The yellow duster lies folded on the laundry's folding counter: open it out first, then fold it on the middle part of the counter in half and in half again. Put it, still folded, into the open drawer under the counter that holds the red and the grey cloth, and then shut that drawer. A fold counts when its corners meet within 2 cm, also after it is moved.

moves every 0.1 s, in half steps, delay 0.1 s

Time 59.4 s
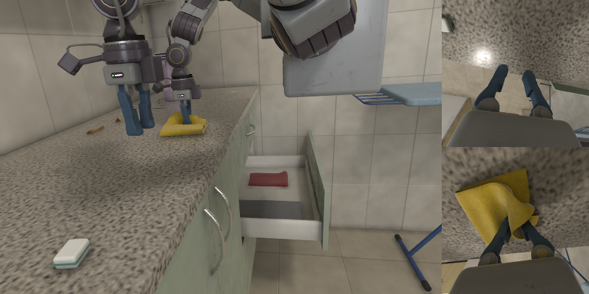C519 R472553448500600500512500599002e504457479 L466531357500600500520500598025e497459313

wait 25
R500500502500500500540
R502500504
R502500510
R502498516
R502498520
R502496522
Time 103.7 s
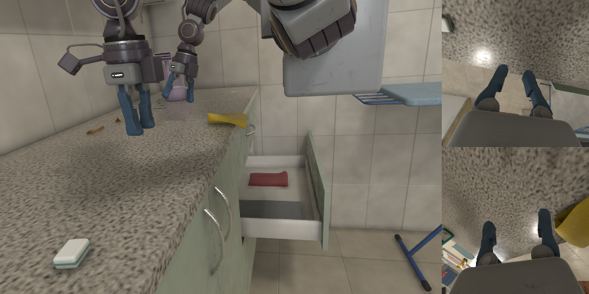C519 R462536454463592484572539558072e517455499 L466531357500600500520500598025e496459313

R452492463482540526500
R452492463480540526500
R450492465480540524500
R450492465480538524500
R452492465482538524500
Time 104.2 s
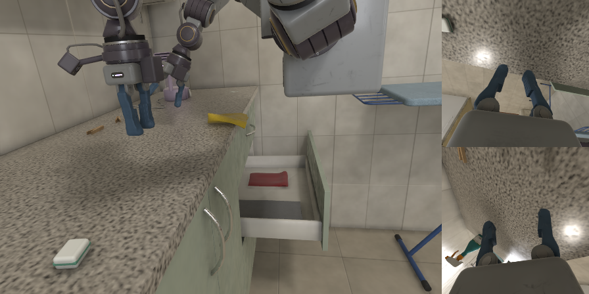C519 R453534447445582486576556532072e512456494 L466531357500600500520500598025e496459313

R456492467484536524500
R464492474486530520500
R472494480488522516500
R482496488492514510500
hold
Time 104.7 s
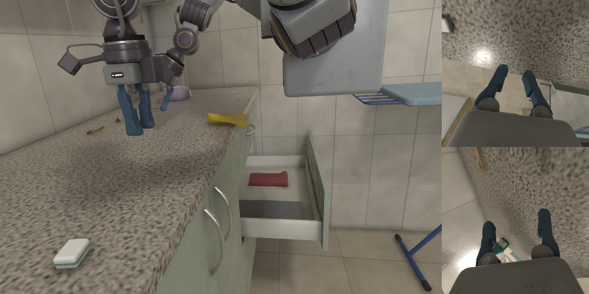C519 R446533442434574490573567512072e507457487 L466531357500600500520500598025e496459313

hold
hold
hold
hold
B495497500
B486492500
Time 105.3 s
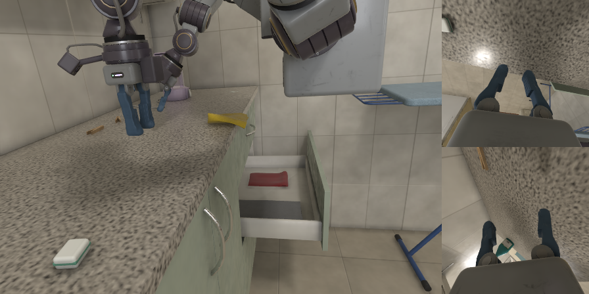C519 R445533442432573491572568510072e508457487 L466531357500600500520500598025e497459313

B476486501
B467480501
B460475501
B453472501
B448469501
